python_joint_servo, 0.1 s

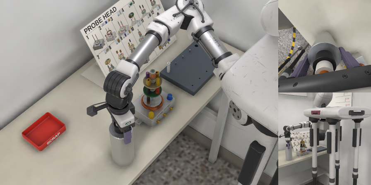R joints 20 106 -86 125 -74 85 30, 519 269 161, 0 0 -100, 96 -27 0, 76. Torso joints 686. Base. Camera -97 766 1258, 48 -45 -76, -70 -72 -1
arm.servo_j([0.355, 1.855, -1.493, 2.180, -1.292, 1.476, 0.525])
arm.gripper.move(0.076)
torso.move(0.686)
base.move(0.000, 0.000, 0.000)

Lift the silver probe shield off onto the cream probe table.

arm.servo_j([0.354, 1.854, -1.495, 2.178, -1.293, 1.476, 0.524])
arm.gripper.move(0.094)
